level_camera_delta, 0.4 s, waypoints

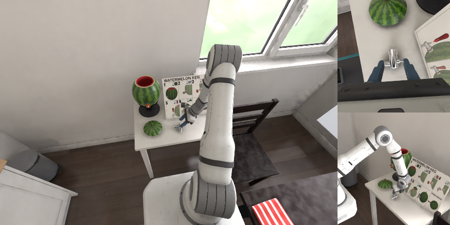R 87 772 559, -50 86 0, 0 0 100, 46. Base. Head -10 50. Camera 837, 0 77 64, 100 0 0

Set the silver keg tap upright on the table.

R469549499501502500500
